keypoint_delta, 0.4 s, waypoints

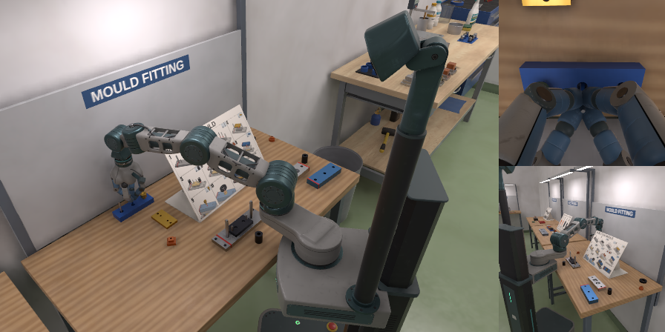R -445 904 1051, -6 100 5, -100 -5 -7, 1, tips 0 -9 158, 11 0 158, 0 11 158, -10 0 157. Base. Camera 1819, 0 59 81, 100 1 0

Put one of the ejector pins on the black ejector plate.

R518448483496500502505500502t500509496i489500494m500486493r509500495 B500500500
